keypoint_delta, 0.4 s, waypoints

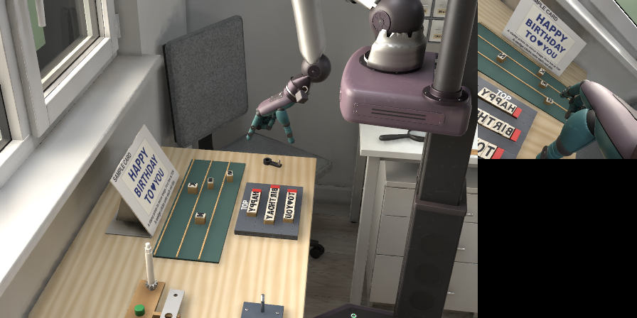R 85 819 1486, 0 100 0, -99 0 16, 72, tips 15 -12 123, 15 105 124, 6 44 74, -10 40 66, -22 39 59. Base. Camera 986, 0 51 86, 100 0 0

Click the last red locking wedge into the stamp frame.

done
